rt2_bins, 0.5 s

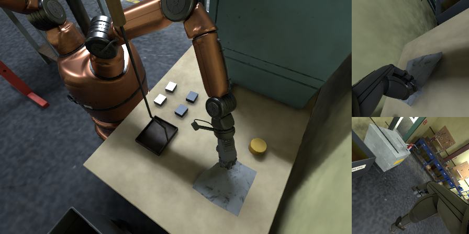R 594 20 298, 0 0 -100, 100 0 0, 81, tips 13 -10 103, 18 89 104, 3 90 105, -11 90 102. L 123 717 58, 1 0 -100, -67 -74 -1, 0, tips 12 -35 103, 18 -47 105, 3 -48 105, -10 -44 102. Camera 381 750 717, -42 -35 -84, -55 83 -7

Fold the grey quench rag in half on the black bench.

0 128 128 128 128 128 128 0 128 128 128 128 128 128 128 128 128 128 128 128 107 105 100 128 128 128 255 128 128 128 128 128 128 128 128 128 128 128 128
